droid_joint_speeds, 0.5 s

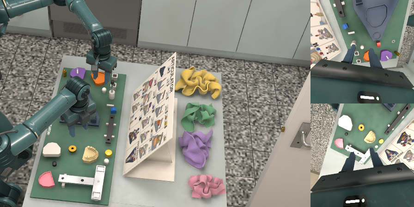R joints 103 41 -87 93 -79 101 -81, 480 -191 201, -1 0 -100, 71 71 0, 44. L joints 102 29 -99 84 -79 88 -58, 516 127 135, 0 0 -100, -92 39 0, 40. Torso joints 380. Base. Camera 672 -1226 1543, 4 66 -75, 99 6 10

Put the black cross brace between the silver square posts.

[-0.04, -0.24, -0.04, -0.25, -0.04, -0.07, 0.35, 0.60, 0.06, 0.05, -0.09, 0.01, 0.05, -0.04, 0.60, 0.64, -0.008, 0.000, 0.000, 0.000]
